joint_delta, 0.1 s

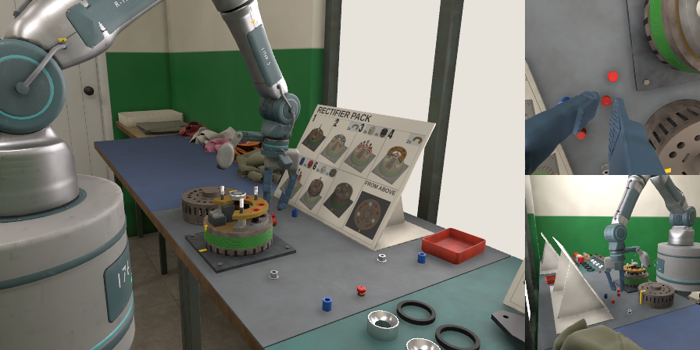R joints -38 50 99 6 34 -53, 453 352 39, -9 1 -100, -99 7 9, 20. Torso joints 255. Camera 328 -632 399, 10 96 -27, 99 -11 0

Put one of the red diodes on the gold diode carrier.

R500502500500497500500
